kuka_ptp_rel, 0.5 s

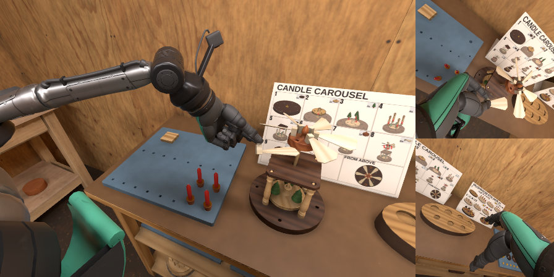R joints 108 113 -74 130 -91 66 -161, 381 -415 332, 25 0 -97, 97 0 25, 96, tips 15 -12 123, 21 106 124, 4 106 125, -13 107 122, -28 104 102. L joints 128 86 -110 135 93 -62 130, 423 176 270, 24 -85 -48, -49 -53 69, 0, tips 15 -37 124, 16 -54 126, 6 -44 63, -10 -42 57, -22 -41 51. Torso joints 288. Base. Head 36 32. Camera 107 53 510, 64 50 -58, 59 -80 -5

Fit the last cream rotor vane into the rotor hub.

L: PTP_REL {A1 1.33, A2 -3.62, A3 5.96, A4 -22.41, A5 24.59, A6 -12.05, A7 -12.34}
L: SET_ring({ring_x -0.9, ring_y -0.7, ring_z -0.7})
L: SET_little({little_x -0.6, little_y -1.6, little_z -1.4})
